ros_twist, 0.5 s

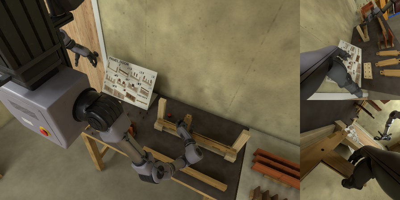R 475 -442 164, 100 2 -1, -2 100 -2, 55, tips 15 12 124, 24 82 126, 5 82 126, -12 42 60, -27 39 54. L 440 260 374, 0 1 -100, -50 87 1, 96, tips 15 12 123, 26 -105 124, 5 -106 125, -16 -106 122, -40 -102 103. Base. Camera -253 -530 1141, 60 29 -74, 46 -89 2

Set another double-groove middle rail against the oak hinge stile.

right_twist: {linear: {x: -0.014, y: 0.000, z: -0.002}, angular: {x: 0.00, y: 0.00, z: 0.00}}
right_gripper: {position: 0.054}
right_thumb: {thumb_x: 0.000, thumb_y: 0.003, thumb_z: 0.002}
right_index: {index_x: -0.001, index_y: -0.004, index_z: 0.000}
right_middle: {middle_x: 0.000, middle_y: -0.003, middle_z: 0.000}
right_ring: {ring_x: 0.001, ring_y: -0.004, ring_z: 0.009}
right_little: {little_x: 0.001, little_y: -0.002, little_z: 0.010}
left_twist: {linear: {x: 0.000, y: 0.000, z: 0.000}, angular: {x: 0.00, y: 0.00, z: 0.00}}
left_gripper: {position: 0.096}
left_thumb: {thumb_x: 0.000, thumb_y: 0.000, thumb_z: 0.000}
left_index: {index_x: 0.000, index_y: 0.000, index_z: 0.000}
left_middle: {middle_x: 0.000, middle_y: 0.000, middle_z: 0.000}
left_ring: {ring_x: 0.000, ring_y: 0.000, ring_z: 0.000}
left_little: {little_x: 0.000, little_y: 0.000, little_z: 0.000}
cmd_vel: {linear: {x: 0.000, y: 0.000}, angular: {z: 0.000}}
